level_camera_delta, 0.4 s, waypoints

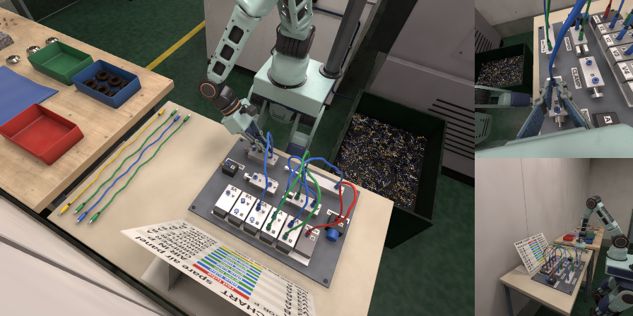R 123 717 537, 63 71 -30, -41 -2 -91, 11. Base. Camera 1651, 3 82 57, 100 -4 0

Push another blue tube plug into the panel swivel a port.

R499502501501500501511 B500500500
